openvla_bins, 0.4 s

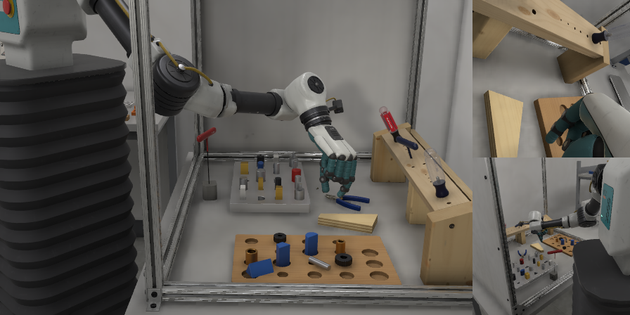R 211 68 1191, -13 97 19, 67 23 -70, 12, tips 15 28 125, 15 66 125, 7 43 74, -10 40 66, -21 39 59. Base. Camera 1315, -1 -95 -32

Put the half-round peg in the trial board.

125 129 122 129 128 127 32 128 128 128 128 128 128 128 128 128 128 128 128 128 128 128 86 114 104
